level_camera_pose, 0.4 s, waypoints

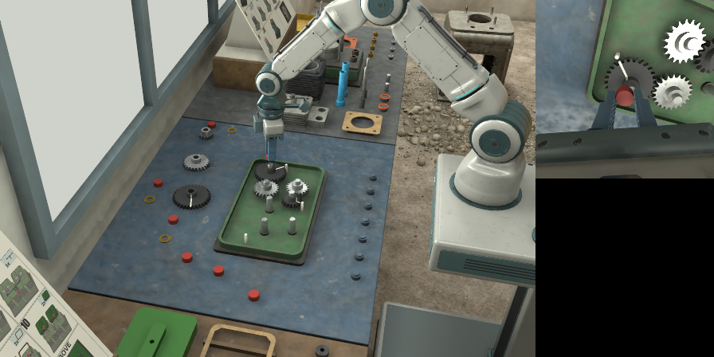R 14 961 1404, -1 100 1, 16 1 -99, 24. Base. Camera 1039, 0 60 80, 100 -1 0
R504740601499600501516501401024 B500500500

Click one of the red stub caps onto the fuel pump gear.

R504742599499600500516500401001
